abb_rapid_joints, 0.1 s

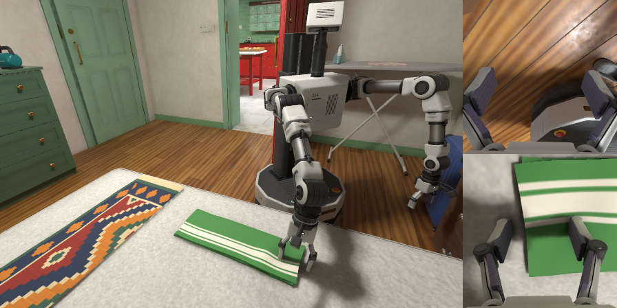R joints 105 21 48 -19 -48 37, 704 -510 532, 10 -20 -97, -72 -69 7, 67. L joints 107 0 90 0 -17 0, 563 248 407, 0 0 -100, 0 -100 0, 96. Torso joints 325. Camera 1101 -828 1122, -85 29 -45, 33 94 -3
T_ROB_R: MoveAbsJ [104.7,21.1,47.8,-18.9,-47.8,36.7], vmax, fine, tool0;
T_ROB_R: g_MoveTo 66.7;
T_ROB_L: MoveAbsJ [106.9,0.0,89.7,-0.3,-17.0,0.3], vmax, fine, tool0;
T_ROB_L: g_MoveTo 96.0;
Set_torso [325.0];

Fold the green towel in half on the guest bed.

T_ROB_R: MoveAbsJ [105.0,21.6,48.7,-20.3,-48.1,37.5], vmax, fine, tool0;
T_ROB_R: g_MoveTo 38.8;
T_ROB_L: MoveAbsJ [106.9,0.0,89.5,-0.4,-17.2,0.4], vmax, fine, tool0;
